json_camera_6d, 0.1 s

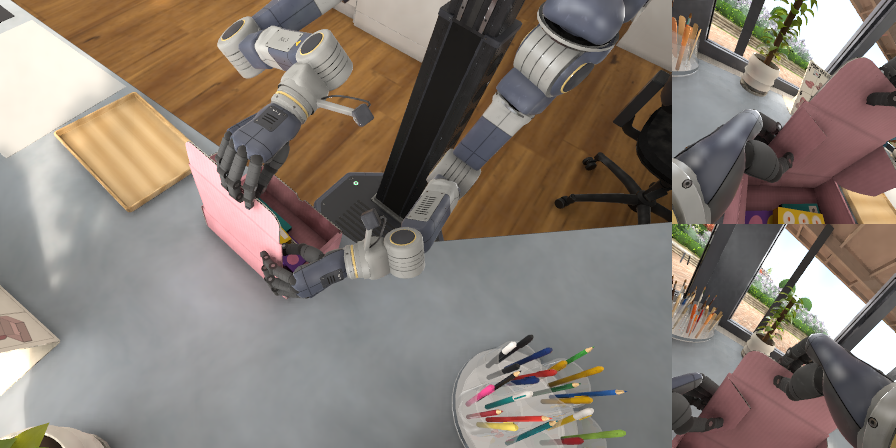R -131 -41 613, -37 81 46, -44 29 -85, 0, tips 17 40 124, 23 54 125, 4 52 125, -13 52 121, -27 57 109. L -116 56 726, -83 -30 46, 52 -70 49, 2, tips 16 -38 121, 24 -55 124, 3 -56 124, -12 -66 120, -28 -75 109. Base. Camera 1554, 11 -51 -86
{"right": {"position": [-0.131, -0.041, 0.613], "rotation": [0.818, 0.518, -0.250, -0.442, 0.287, -0.850], "gripper": 0.000, "thumb": [0.017, 0.040, 0.124], "index": [0.023, 0.054, 0.125], "middle": [0.004, 0.052, 0.125], "ring": [-0.013, 0.052, 0.121], "little": [-0.027, 0.057, 0.109]}, "left": {"position": [-0.116, 0.056, 0.726], "rotation": [-0.175, -0.647, -0.742, 0.525, -0.699, 0.486], "gripper": 0.002, "thumb": [0.016, -0.038, 0.121], "index": [0.024, -0.055, 0.124], "middle": [0.003, -0.056, 0.124], "ring": [-0.012, -0.066, 0.120], "little": [-0.028, -0.075, 0.109]}, "base": [0.000, 0.000, 0.000]}

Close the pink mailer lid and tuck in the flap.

{"right": {"position": [-0.131, -0.039, 0.614], "rotation": [0.816, 0.521, -0.250, -0.442, 0.283, -0.852], "gripper": 0.000, "thumb": [0.019, 0.065, 0.113], "index": [0.020, 0.039, 0.118], "middle": [0.004, 0.045, 0.122], "ring": [-0.012, 0.049, 0.119], "little": [-0.025, 0.056, 0.108]}, "left": {"position": [-0.116, 0.054, 0.727], "rotation": [-0.174, -0.648, -0.742, 0.529, -0.697, 0.484], "gripper": 0.000, "thumb": [0.016, -0.053, 0.116], "index": [0.020, -0.039, 0.117], "middle": [0.004, -0.047, 0.120], "ring": [-0.012, -0.066, 0.120], "little": [-0.028, -0.074, 0.109]}, "base": [0.000, 0.000, 0.000]}
